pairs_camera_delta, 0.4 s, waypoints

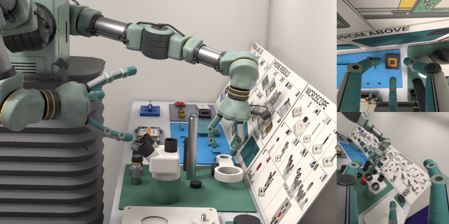R -108 -23 1211, 80 -6 60, 60 19 -78, 142, tips 0 -82 147, 71 41 147, -71 41 147. L 172 99 1635, -16 94 31, 39 35 -85, 55, tips 0 36 147, 31 -18 147, -31 -18 147. Base. Camera 1313, 3 -97 -25

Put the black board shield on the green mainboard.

R: position x=+0 y=+0 z=+0 rotation rx=-0.1 ry=+0.0 rz=+0.0 | L: position x=-1 y=+1 z=+1 rotation rx=+0.2 ry=+0.0 rz=+0.0 grip=+1 thumb thumb_x=+0 thumb_y=+0 thumb_z=+0 index index_x=+0 index_y=+0 index_z=+0 middle middle_x=+0 middle_y=+0 middle_z=+0 | base forward=+0 left=+0 turn_left=+0.0
